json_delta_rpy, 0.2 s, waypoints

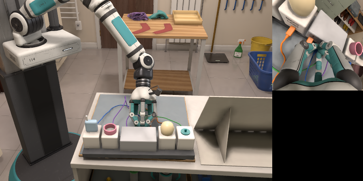R 736 118 919, 50 -47 -73, -82 -53 -21, 9, tips 0 -11 144, 8 -2 143, 4 8 143, -6 16 145, -13 -10 145. Base. Camera 1299 -415 1560, -63 56 -53, 67 75 0

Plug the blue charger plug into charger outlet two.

{"arm": {"position": {"x": 1.8, "y": -2.8, "z": -1.2}, "rotation": {"roll": -0.2, "pitch": -0.1, "yaw": 0.0}, "grip": 0.00, "thumb": {"thumb_x": 0.0, "thumb_y": 4.5, "thumb_z": -2.3}, "index": {"index_x": -7.8, "index_y": 2.0, "index_z": -4.9}, "middle": {"middle_x": -3.6, "middle_y": -7.9, "middle_z": -4.6}, "ring": {"ring_x": 3.2, "ring_y": -12.9, "ring_z": -6.4}, "little": {"little_x": 9.9, "little_y": 10.0, "little_z": -6.3}}, "base": {"forward": 0.1, "left": -0.1, "turn_left": -0.1}}
